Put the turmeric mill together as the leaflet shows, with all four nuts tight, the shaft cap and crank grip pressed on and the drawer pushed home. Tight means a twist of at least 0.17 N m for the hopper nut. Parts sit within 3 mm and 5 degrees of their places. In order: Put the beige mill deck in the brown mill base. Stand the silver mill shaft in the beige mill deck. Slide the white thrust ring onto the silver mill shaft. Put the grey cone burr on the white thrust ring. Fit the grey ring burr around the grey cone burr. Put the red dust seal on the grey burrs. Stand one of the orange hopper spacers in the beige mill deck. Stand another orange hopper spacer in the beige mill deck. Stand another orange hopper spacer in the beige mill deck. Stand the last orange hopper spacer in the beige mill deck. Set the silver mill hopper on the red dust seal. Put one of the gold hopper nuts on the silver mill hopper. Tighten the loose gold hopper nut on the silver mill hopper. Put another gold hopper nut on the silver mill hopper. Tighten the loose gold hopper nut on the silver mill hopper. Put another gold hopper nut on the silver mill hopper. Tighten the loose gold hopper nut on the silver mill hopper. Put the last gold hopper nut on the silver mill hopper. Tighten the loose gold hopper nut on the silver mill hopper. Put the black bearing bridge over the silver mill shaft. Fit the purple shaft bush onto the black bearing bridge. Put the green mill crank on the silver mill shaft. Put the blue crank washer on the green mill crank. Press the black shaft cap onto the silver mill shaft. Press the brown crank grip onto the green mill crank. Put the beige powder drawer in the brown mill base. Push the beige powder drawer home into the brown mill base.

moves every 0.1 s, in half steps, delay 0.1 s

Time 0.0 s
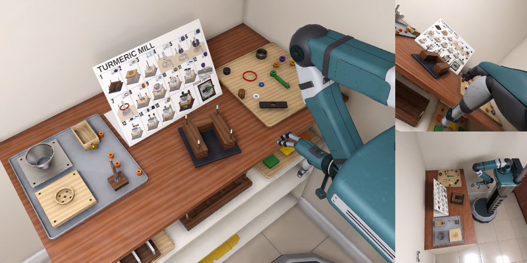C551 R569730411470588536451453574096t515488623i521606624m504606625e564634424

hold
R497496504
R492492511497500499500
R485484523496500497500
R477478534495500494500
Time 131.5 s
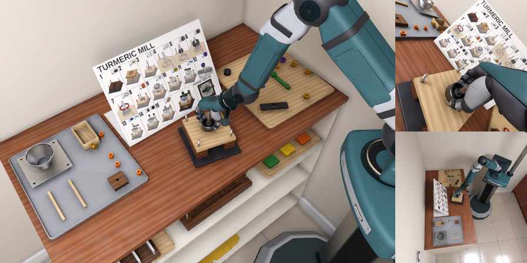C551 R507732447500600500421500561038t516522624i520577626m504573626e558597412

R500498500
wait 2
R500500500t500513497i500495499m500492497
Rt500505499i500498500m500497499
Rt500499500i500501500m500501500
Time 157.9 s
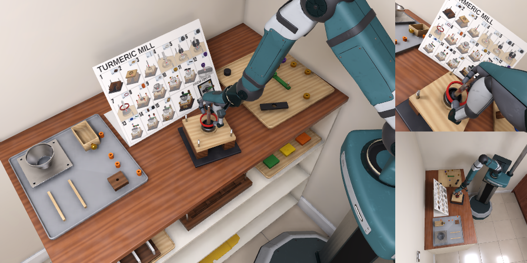C551 R506728447485598488440501580031t516515610i516579611m506544567e561595412

hold
hold
R500502500498502501500
R500506500497506504500
R500510500498506505500
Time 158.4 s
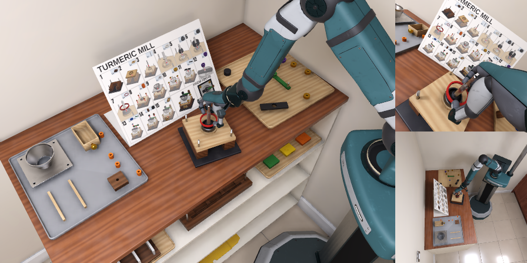C551 R506728447484598487441501581031t516515610i516579611m506544567e560595412

R502512499497508504500
R503512501497506504500
R501510502
R500508500t499502499
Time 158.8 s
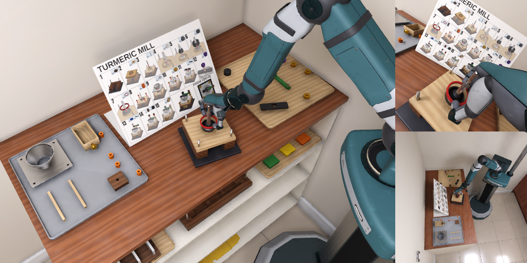C551 R507731447481597487444501583031t516515610i516579611m506544567e559597413

R500506500
R500504500
R500504500
R500504500
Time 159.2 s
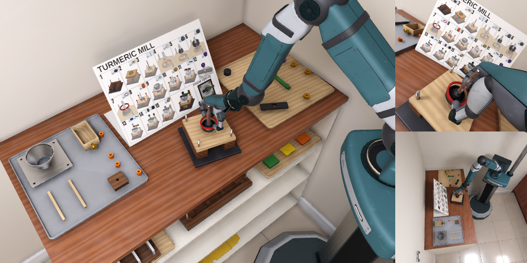C551 R506732447481597487444501583031t515515609i515579611m506544567e559598414

R500504500
R500504500t501501500
R500504500
R500504500
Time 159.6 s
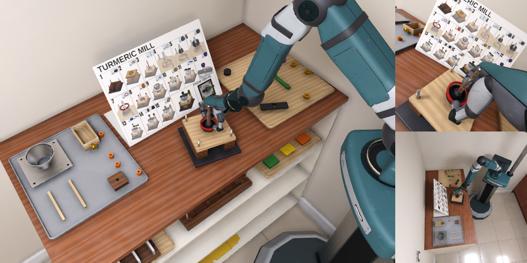C551 R506733447481597487444501583031t515515609i516579611m506544567e558599414

R500504500
R500504500
R500504500
R500504500
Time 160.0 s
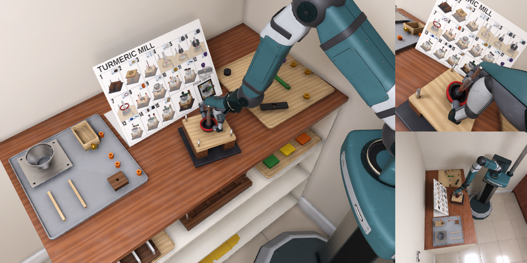C551 R506733447481597487444501583031t516515609i516579611m506544567e558600415

R500506500
hold
R500504500
R502504499
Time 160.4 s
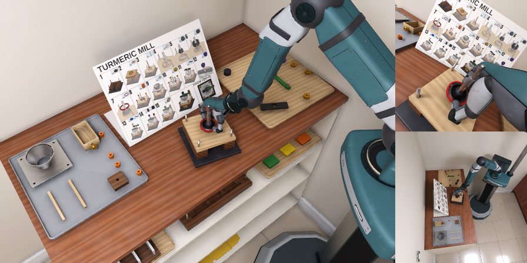C551 R506734447481597487444501583031t516515609i516579611m506544567e557600415

R502506499
R500506500
R499504503
R501502502
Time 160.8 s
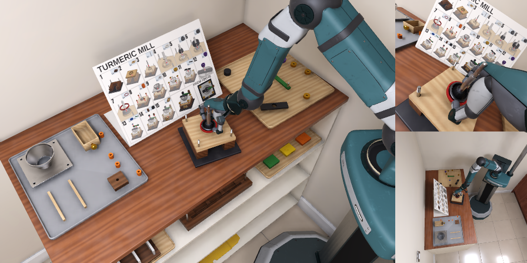C551 R506736447481597487444501583031t516515609i516579611m506544567e557601415

hold
hold
hold
R500502500
hold
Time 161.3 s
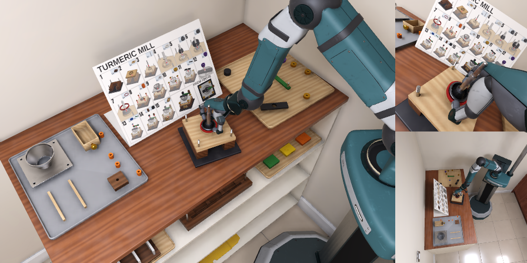C551 R507736447481597487444501583031t516515609i516579611m506544567e557602415

R499504498
hold
R500504500
R500500500
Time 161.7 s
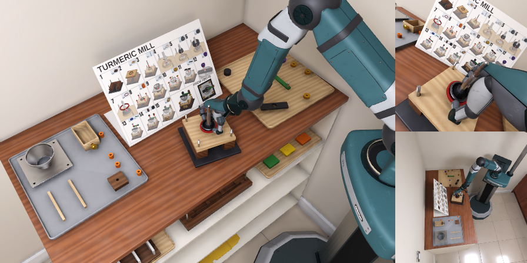C551 R506736447481597487444500583031t516515610i516579611m506544567e556602416

hold
hold
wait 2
Rt499502500
Rt500501500i500499500
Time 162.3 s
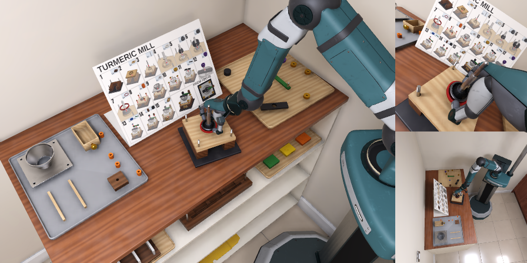C551 R506736447481597487444501583031t516515610i516578611m506544567e557602416

Rt501500500i501500500
Rt499499502i500502503
R500498500t499497506i500502505
R500492500t500497505
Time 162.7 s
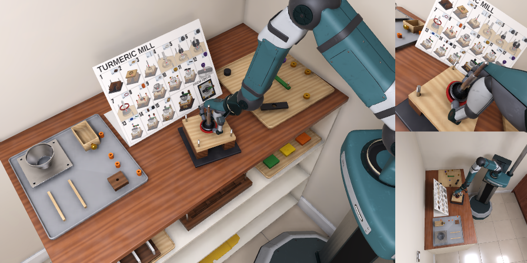C551 R506736447481597487444501583033t515514612i516580613m506544567e557602415

R500486500i500502503
R500476500t501499501m500500502
R501464502t500498500i500502500m500500504
R500450500501498497500m500500506
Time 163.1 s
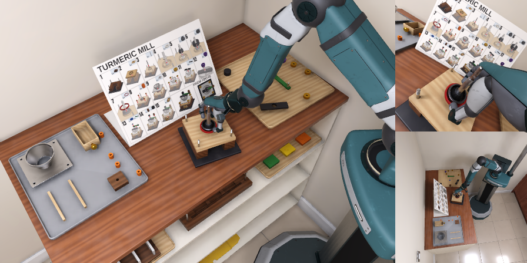C551 R506731447481597487444500583036t516511615i516582616m506543568e559598414

R500438500504492496500i499502500m500500505
R499430498506488495500m500500504
R499426498510484493500
R496428497511480490500
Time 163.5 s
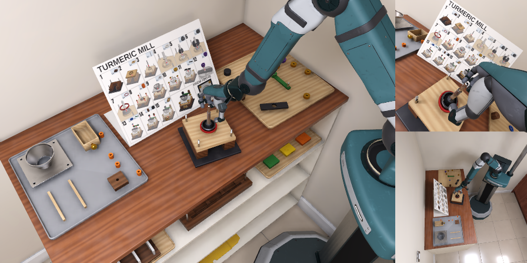C551 R507717447486598490438499578039t516510615i515584616m506543574e566587407

R496436497511480490500
R497450499509482491500
R499464498508486494500
R497478499506490495500
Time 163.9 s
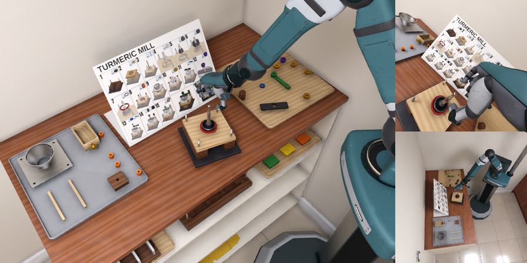C551 R507706447493600496428497569039t516510615i515584616m506543574e572581402

hold
hold
R500500500500500500500
hold
B500500503
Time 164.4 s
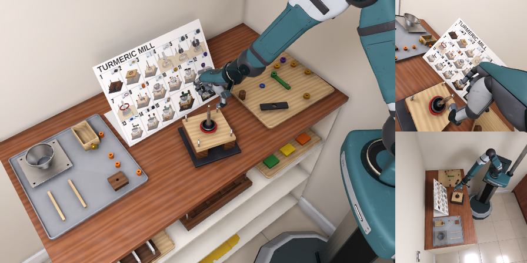C551 R506704447494600497426498567039t516510615i515584616m506543574e573580402

B500500513
B500500527
R499500498 B500500541
B500500553
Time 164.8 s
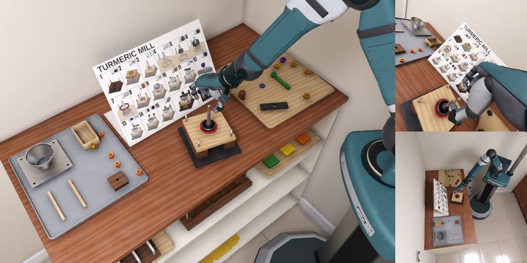C551 R501704439494600497422498562039t516510615i515584616m506543574e571580398

R499500498 B500500563
B500500570
B500500574
B500500575
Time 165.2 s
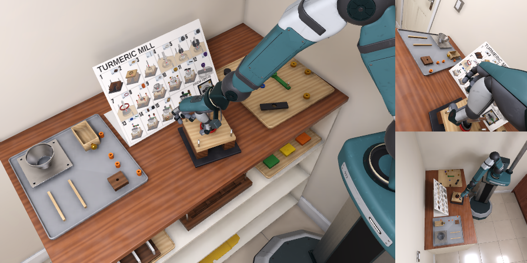C551 R490705412495600495411498545039t516510615i515584616m506543574e567580386

B500500574
B500500570
B500500562
B500500553
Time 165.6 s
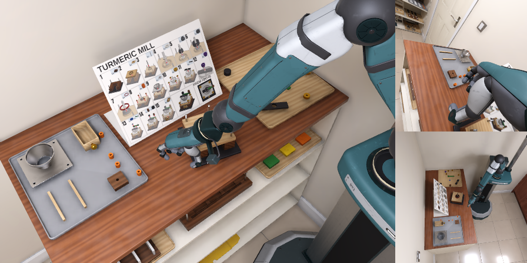C551 R485705383496600495403498526039t516510615i515584616m506543574e565580373

B500500540
R500500500 B500500527
B500500513
R499500503 B504500503
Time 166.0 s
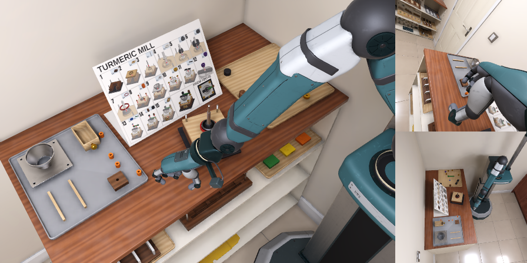C551 R485705371497600494402498517039t516510615i515584616m506543574e565580368

B511500499
B521500499
B530500499
B539500499
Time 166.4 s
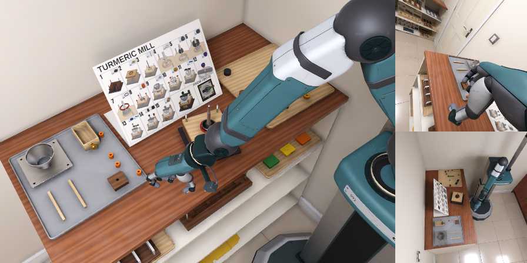C551 R478704367496600494402497517039t516510615i515584616m506543574e559580364

B547500500
B554500500
B560500500
B565500500
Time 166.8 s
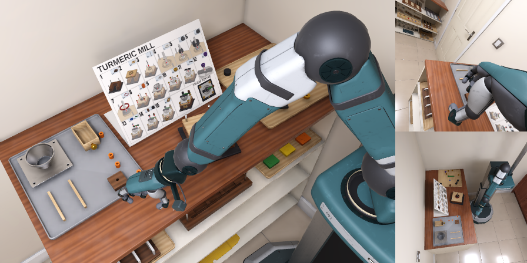C551 R460704354496600494402497517039t516510615i515584616m506543574e540580351

B568500501
B570500501
B570500500
B569500500
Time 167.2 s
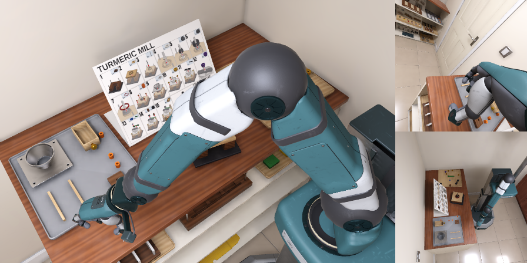C551 R435705337497600494402498517039t516510615i515584616m506543574e516580334

B568500500
B564500500
B559500500
B553500501
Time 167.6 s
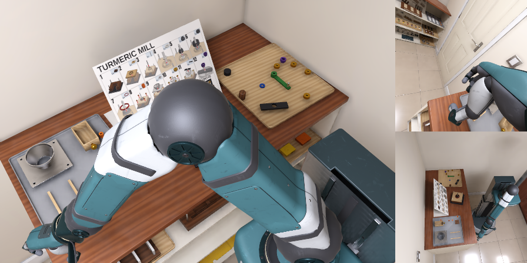C551 R412705322497600494402498517039t516510615i515584616m506543574e493580319

B547500500
B539500500
B530500500
B521500500
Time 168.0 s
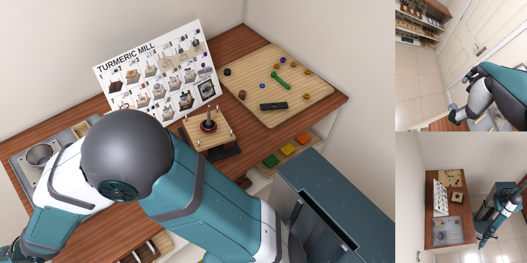C551 R398705312497600495402498517039t516510615i515584616m506543574e479580309

B511500500
B503500496
B500500483
B500500465
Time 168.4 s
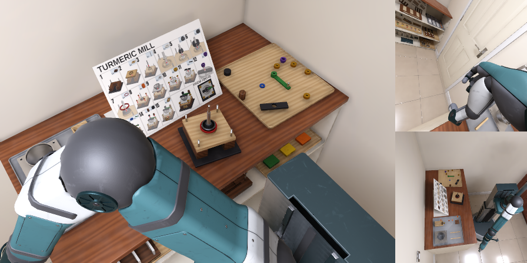C551 R396704313496600495402498519039t516510615i515584616m506543574e477580308

R498500501 B500500449
B500500439
R501500502 B500500434
B499500437
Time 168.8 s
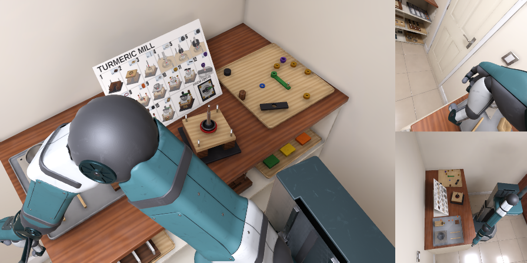C551 R398704337496600495406498535039t516510615i515584616m506543574e477580319

B499500446
B500500460
B500500477
R499500498
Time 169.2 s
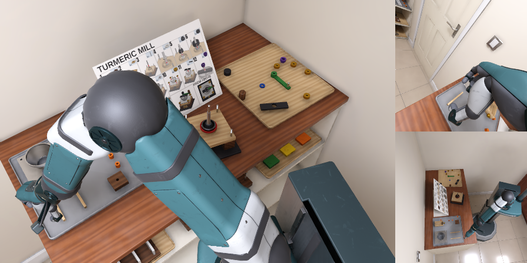C551 R403705354495600496412498547039t516510615i515584616m506543574e479580326

R501500497
hold
hold
hold
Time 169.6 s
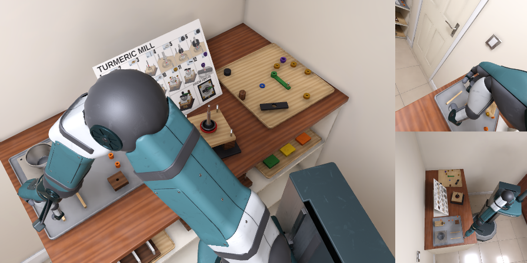C551 R403705354495600496412498547039t516510615i515584616m506543574e479580326

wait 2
Rt500497503i500503503
Rt501491507i500510507
Rt500485508i500513508
Rt495483505i501514505
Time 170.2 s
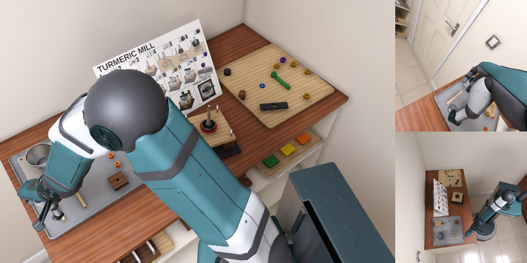C551 R403705354495600496412498547048t516504620i514591621m506543574e479580326

Rt499488502
Rt502493500i501506499
Rt502497500i500504499
Rt501498500
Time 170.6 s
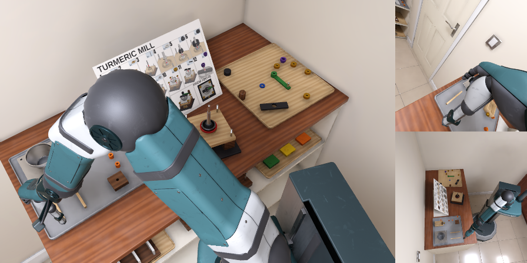C551 R403705354495600496412498547069t515490623i515603624m506543574e479580326

hold
hold
Rt500501501i500498501
R505504506500502500500
R512508516500504500500t500504501i500496501
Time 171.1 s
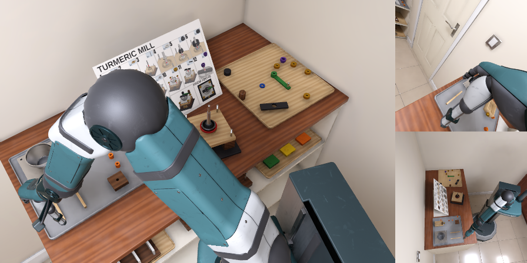C551 R403705354495600496412498547070t516489623i515605624m506543574e479580326

R522516527502506499500t500506502i500494502m500500499
R533522539502508499500t500507501i500495501m500500501
R542530553501512497500i500498500
R550536565501516497500i500493499m500500501
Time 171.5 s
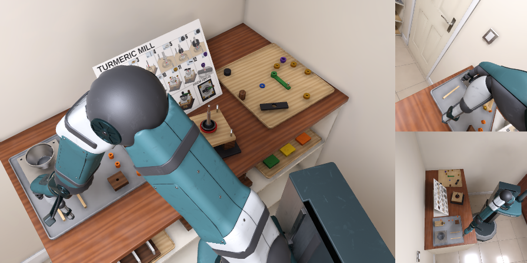C551 R410709362496600497415498552059t516496625i515597626m506543574e478582331

R554540569501518497500t500503499i500497499
R560540571501518497500t500509500i500492500
R561540573504518498500t500504500i500498500m500500499
R560540575504518498500t499506501i500494501m500500497
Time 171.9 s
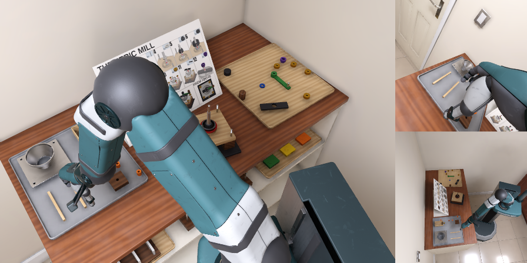C551 R421718376497600498422499563049t516503624i515590626m506543575e478586340

R560540575503518496500t500509500i500491500m500500499
R559540574501518497500t500503500i500498500
R559540574501518497500t500503500i500498500m500500499
R561540573503516496500t500505500i500494500m500500501
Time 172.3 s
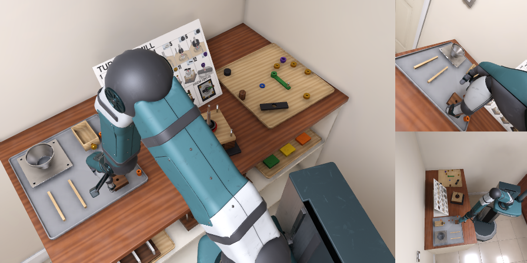C551 R433727391498600499431500573042t516508625i515586626m506543573e479592351

R560540571503516496500t500510500i500490500
R555540566501516497500i500490500
R546542557502514499500t500509500i500489500
R538542546502512499500t500509500i500494500
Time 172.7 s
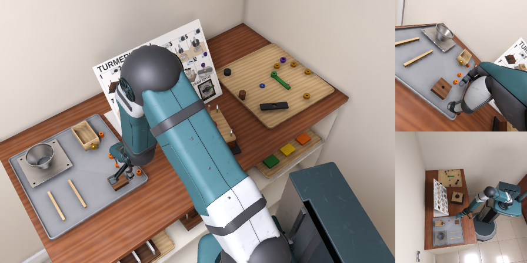C551 R444736405500600499440500580027t516517625i515574626m506543574e482600361

R530538534502508499500t500499499i500497499
R523532524500506500500t500504499i500492499m500500498
R517522516500504500500t500501499i500497499m500501500
R512514510500502500500t500507499i500494499m500500498
